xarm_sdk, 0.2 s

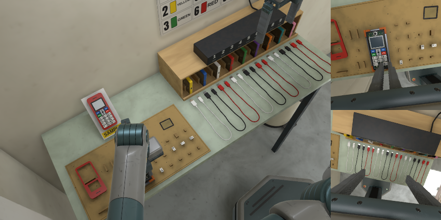R 514 -93 276, 0 0 -100, 0 -100 0, 128. L 462 480 50, 0 0 -100, -9 -100 0, 13. Base. Camera 155 559 904, 46 -27 -85, -60 -80 -7
right.set_servo_cartesian([513.7, -93.4, 275.6, 179.9, 0.1, 0.0])
right.set_gripper_position(850)
left.set_servo_cartesian([462.0, 480.4, 49.8, -180.0, 0.1, -5.2])
left.set_gripper_position(89)
base.move(0.0, 0.0, 0.0)

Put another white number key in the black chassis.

right.set_servo_cartesian([513.7, -93.4, 275.6, 179.9, 0.0, 0.0])
left.set_servo_cartesian([462.1, 480.8, 43.4, -180.0, 0.1, -5.2])
left.set_gripper_position(67)
base.move(-0.1, 0.0, 0.0)
